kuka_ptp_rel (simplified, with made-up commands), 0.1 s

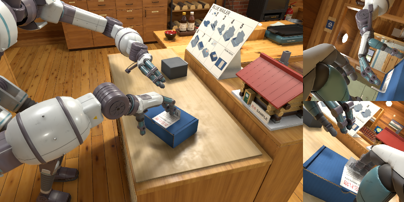R joints 49 67 -23 118 72 -42 -4, 685 -295 867, 24 19 -95, 76 58 31, 110, tips 21 -7 154, 30 123 155, 6 123 154. L joints 88 40 -76 112 -9 -1 39, 702 -135 934, 62 -62 -48, 19 71 -68, 40, tips 21 -27 154, 30 -88 155, 5 -88 154. Torso joints 383. Base. Camera 675 -920 1388, -1 82 -57, 100 0 -1

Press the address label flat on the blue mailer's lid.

R: PTP_REL {A1 0.72, A2 -0.64, A3 -0.29, A4 -0.16, A5 -0.45, A6 -0.62, A7 0.25}
R: GRIP(109.7)
L: PTP_REL {A1 -0.03, A2 0.07, A3 0.02, A4 0.14, A5 0.00, A6 -0.06, A7 -0.01}
